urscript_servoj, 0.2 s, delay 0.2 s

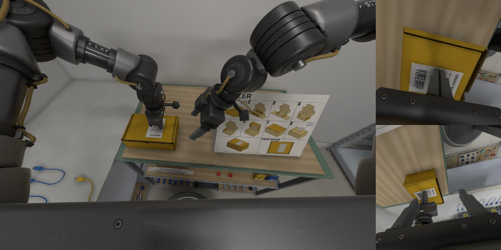R joints 117 25 -98 136 -50 6 -57, 370 -28 266, 4 47 -88, -100 9 1, 88. L joints 111 12 -126 111 -54 8 -90, 474 122 108, 0 0 -100, -100 9 0, 2. Torso joints 721. Base. Head -1 54. Camera 123 -1 606, 58 -1 -81, -2 -100 0
servoj([2.0443, 0.4297, -1.7132, 2.3699, -0.8654, 0.0961, -0.9966]) # right
rq_move(51) # right
servoj([1.9326, 0.2143, -2.1910, 1.9377, -0.9508, 0.1472, -1.5722]) # left
rq_move(250) # left
set_torso([0.721])
set_base([0.000, 0.000, 0.0000])
set_head([-0.0198, 0.9508])

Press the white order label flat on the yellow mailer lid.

servoj([2.0433, 0.4301, -1.7139, 2.3674, -0.8654, 0.0973, -0.9994]) # right
servoj([1.9146, 0.2114, -2.1975, 1.9307, -0.9461, 0.1319, -1.5766]) # left
rq_move(241) # left
set_base([0.000, 0.000, -0.0001])
